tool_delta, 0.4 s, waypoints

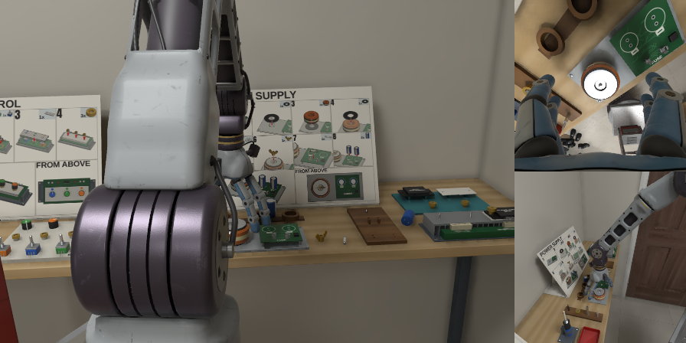R -62 412 943, 0 100 0, 80 0 -60, 126, tips 19 -74 146, 18 74 146, -18 74 147, -18 -74 146. Base. Camera 476, -1 32 95, 100 2 0

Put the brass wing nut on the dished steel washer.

R528538473499500508480t500515500i500487500m500488500r500513500 B500500500
